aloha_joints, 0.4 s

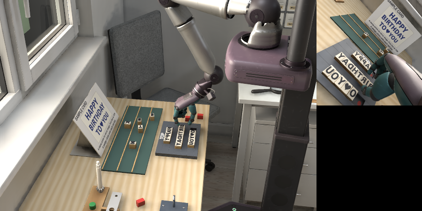R joints 15 89 -8 122 -30 -67 -13, 316 -28 62, 0 0 -100, 93 37 0, 18, tips 14 24 124, 15 71 125, 6 43 74, -10 40 66, -21 39 60. Torso joints 912. Base. Camera 11 1352 986, 25 -82 -51, -96 -29 0
[0.259, 1.553, -0.139, 2.125, -0.529, -1.173, -0.231, 0.19, 0.014, 0.024, 0.124, 0.015, 0.071, 0.125, 0.006, 0.043, 0.074, -0.010, 0.040, 0.066, -0.021, 0.039, 0.060, 0.912, 0.000, 0.000, 0.000]

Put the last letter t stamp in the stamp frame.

[0.189, 1.476, -0.214, 1.994, -0.859, -1.016, -0.168, 0.19, 0.015, 0.024, 0.124, 0.015, 0.070, 0.125, 0.006, 0.044, 0.074, -0.010, 0.040, 0.066, -0.021, 0.039, 0.060, 0.912, 0.000, 0.000, 0.000]
